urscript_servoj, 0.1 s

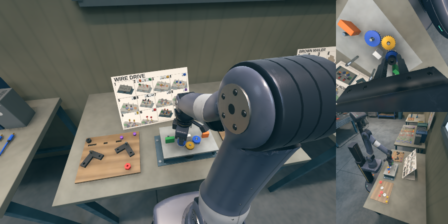R joints -2 14 112 0 54 118, 373 14 118, 0 0 -100, -90 43 0, 29. Torso joints 500. Base. Head -10 46. Camera 20 140 677, 69 -12 -72, -17 -99 0
servoj([-0.0402, 0.2496, 1.9574, 0.0040, 0.9347, 2.0585])
rq_move(188)
set_torso([0.500])
set_base([0.000, 0.000, 0.0000])
set_head([-0.1698, 0.8015])

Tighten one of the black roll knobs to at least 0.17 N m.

servoj([-0.0432, 0.2521, 1.9558, 0.0016, 0.9352, 1.5775])
